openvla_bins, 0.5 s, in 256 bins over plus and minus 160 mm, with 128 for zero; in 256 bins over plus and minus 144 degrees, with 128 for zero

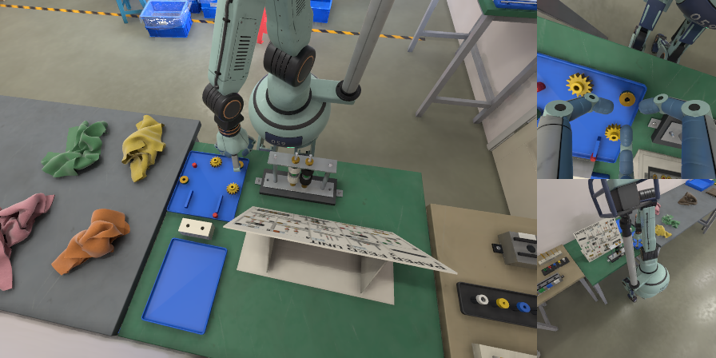R -100 -64 805, 3 48 88, 92 34 -21, 38, tips 0 -28 132, 23 13 132, -23 13 132. Base. Camera 1484, -3 -48 -88

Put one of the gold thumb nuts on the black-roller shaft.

129 140 152 128 128 128 69 128 128 128 128 128 128 128 128 128 128 128 128
